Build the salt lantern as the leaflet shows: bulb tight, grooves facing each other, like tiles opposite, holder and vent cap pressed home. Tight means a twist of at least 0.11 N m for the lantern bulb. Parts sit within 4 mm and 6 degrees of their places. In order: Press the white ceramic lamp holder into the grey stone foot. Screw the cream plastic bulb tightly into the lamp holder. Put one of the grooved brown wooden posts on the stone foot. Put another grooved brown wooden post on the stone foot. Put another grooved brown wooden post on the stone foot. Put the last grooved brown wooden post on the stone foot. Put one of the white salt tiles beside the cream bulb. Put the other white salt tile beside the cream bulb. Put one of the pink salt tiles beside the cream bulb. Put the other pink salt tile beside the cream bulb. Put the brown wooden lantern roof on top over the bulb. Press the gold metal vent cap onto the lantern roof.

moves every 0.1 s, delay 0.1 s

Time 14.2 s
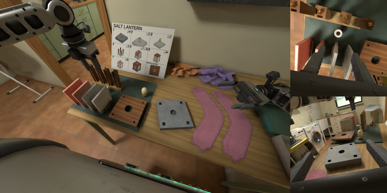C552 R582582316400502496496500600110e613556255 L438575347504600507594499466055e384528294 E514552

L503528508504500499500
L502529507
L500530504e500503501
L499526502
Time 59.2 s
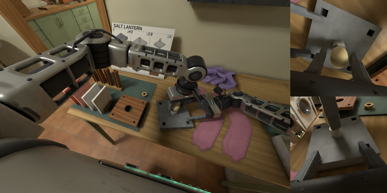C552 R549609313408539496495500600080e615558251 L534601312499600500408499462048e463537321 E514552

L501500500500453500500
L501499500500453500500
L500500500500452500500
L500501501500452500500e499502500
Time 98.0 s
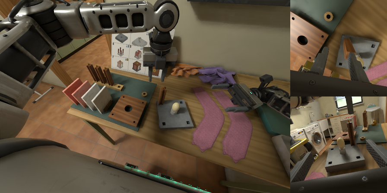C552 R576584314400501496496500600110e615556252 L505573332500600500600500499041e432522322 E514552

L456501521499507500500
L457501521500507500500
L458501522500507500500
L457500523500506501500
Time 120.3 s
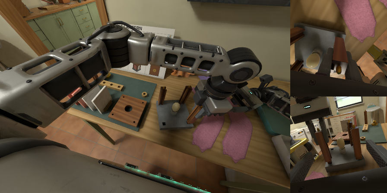C552 R576584314400501496496500600110e615557252 L549589298500600499504499400024e479531315 E514552

L500502500
L500502500
L500503500
L500503501
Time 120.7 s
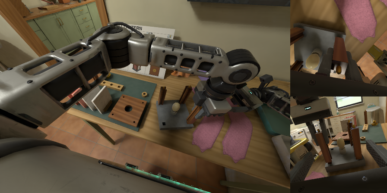C552 R576584314400501496496500600110e615557252 L549590298500600499504499400024e479532315 E514552

L500504501
hold
L500501501501500499500
hold
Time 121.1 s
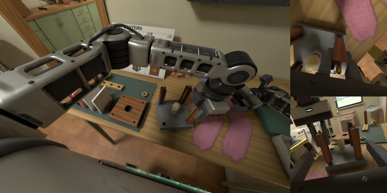C552 R576584314400501496496500600110e615557252 L549591298500600499504499400024e479532315 E514552

hold
L501501501
hold
L501503500
L500504500
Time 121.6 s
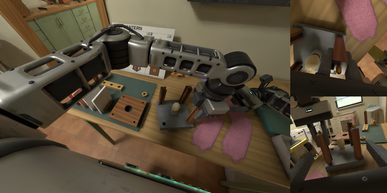C552 R576584314400501496496500600110e615557252 L549592298500600499504499400024e479533315 E514552

L501504500
L501503500
L501503500
L501503500
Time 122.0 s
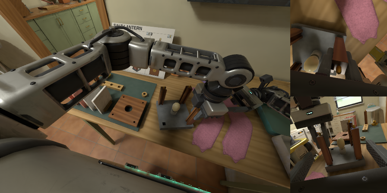C552 R576584314400501496496500600110e615557252 L549593298500600500504500400024e479533315 E514552

hold
L501503500
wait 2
L501502499500500499517
L501501499
L500500500
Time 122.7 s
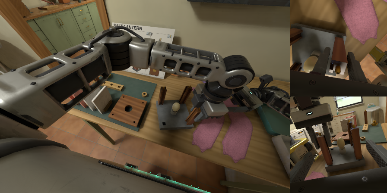C552 R576584314400501496496500600110e615557252 L549593298500600500504500400041e479533315 E514552

hold
L500499500
hold
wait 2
L500498500
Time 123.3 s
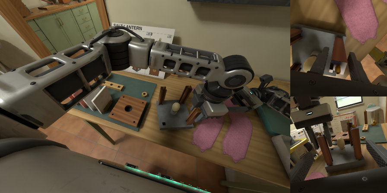C552 R576584314400501496496500600110e615557252 L549593298501600500504500400041e479533315 E514552

L499494500
L499488500
L499483500
L499478499
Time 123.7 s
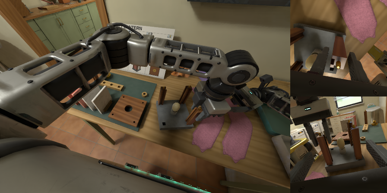C552 R576584314400501496496500600110e615557252 L549588298501600500504500400041e478531316 E514552

L500475499
L500473500
L499474501
L490480507500498501500
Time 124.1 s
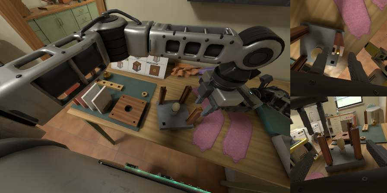C552 R576584314400501496496500600110e615557252 L548578298501600500504500400041e478527316 E514552

L478487514500494501500e478490509
L465493520500491500500
L457497524500489500500
L455498525499488500500
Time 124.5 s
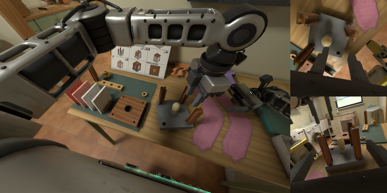C552 R576584314400501496496500600110e615557252 L534572306501600500516500401041e464523321 E514552

L455498524499489500500
L456499524500489501500
L457501525500488501500e457498501
L458501526500488501500
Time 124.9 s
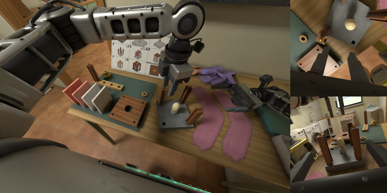C552 R576584314400501496496500600110e615557252 L517572315501600500531500405041e448524323 E514552

L457499526500489501500
L456499527500489500500
L456501527500489500500
L457500526500489501500
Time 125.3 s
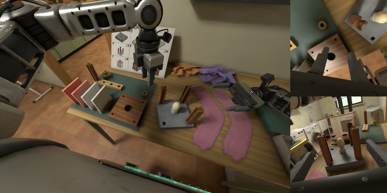C552 R576583314400501496496500600110e615556251 L498571327501600500548499412041e428523322 E514552

L457499525500488501500
L456500526500488500500e466499486
L456502527500489500500
L456502526500489501500
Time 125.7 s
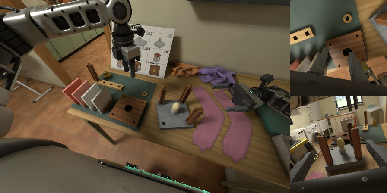C552 R576584314400501496496500600110e615557251 L478572339501600500563499422041e412526316 E514552

L455501525500488501500
L455500523500488500500
L455500522500489500500
L456500523500489500500
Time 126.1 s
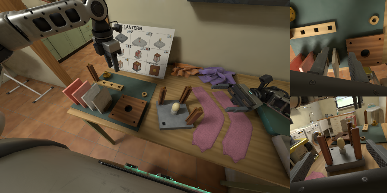C552 R576584314400501496496500600110e615557252 L458572350501600499575499434041e401527310 E514552

L457500524500488501500e488499490
L456499524500488501500e490497491
L454498524500489500500e492499493
L454499525500489500500e495500495
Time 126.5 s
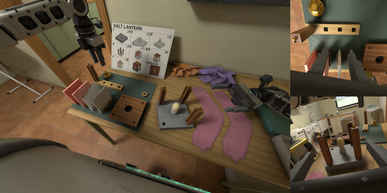C552 R576584314400501496496500600110e615557252 L439572361501600499586499449041e395527305 E514552

L457501526501489501500e500499500
L464504523501490501500e502501502
L471507517500491501500e503500502
L484514510e502504502
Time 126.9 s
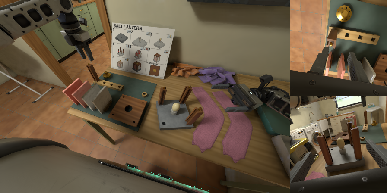C552 R576584314400501496496500600110e615557252 L420574372500600499594499465041e395527305 E514552

L496518504501499500500e500506500
L501522501
L501522501
L501523500
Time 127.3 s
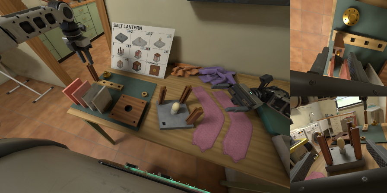C552 R576583314400501496496500600110e615557251 L419582373501600499594499466041e395529305 E514552

L501523500
L500520501
L499517501
L499512500
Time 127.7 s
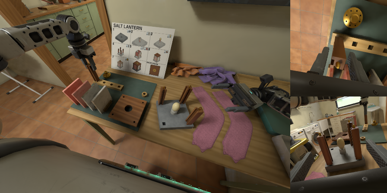C552 R576583314400501496496500600110e615557251 L419592373500600500594499466041e395533305 E514552

L499506500
hold
L500501500
hold
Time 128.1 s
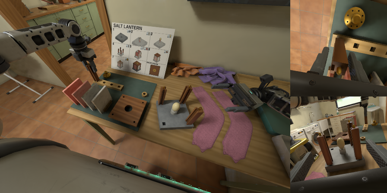C552 R576584314400501496496500600110e615557251 L418593373500600500594499466041e395533305 E514552

hold
L500499498500500500460
L500499497
hold
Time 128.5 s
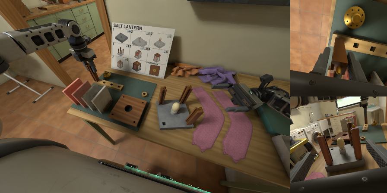C552 R576584314400501496496500600110e615557251 L418593372500600500594499466024e395533305 E514552

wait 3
L500499499
L500498499
L500494500
L499491501
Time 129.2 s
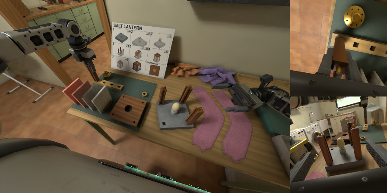C552 R576584314400501496496500600110e615557251 L418593372501600500594500466024e394533304 E514552

L500489500
L501487499
L500484499
L500482499
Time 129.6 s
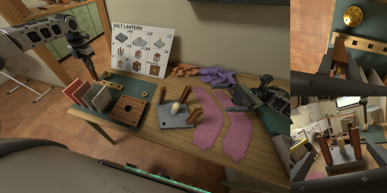C552 R576584314400501496496500600110e615557251 L418587372500600500594499466024e394531304 E514552

L503482499
L506483497499501500500
L513489495500508500500
L521494493500515500500
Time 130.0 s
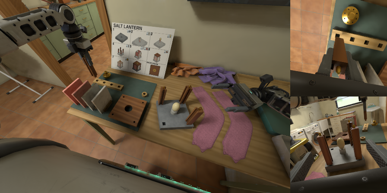C552 R576584314400501496496500600110e615557251 L420580371501600499593499464024e394529304 E514552

L524497490500518500500e501496500
L526498489500519500500
L527499488500518500500
L528500488499518500500
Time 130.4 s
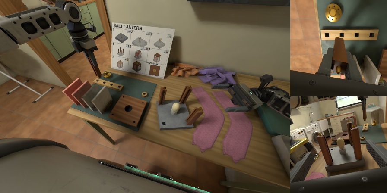C552 R576584314400501496496500600110e615557252 L431579367500600500580500439024e395529305 E514552

L527501488499519500500
L527501488500519500500
L526501487500519499500
L526501488500519499500
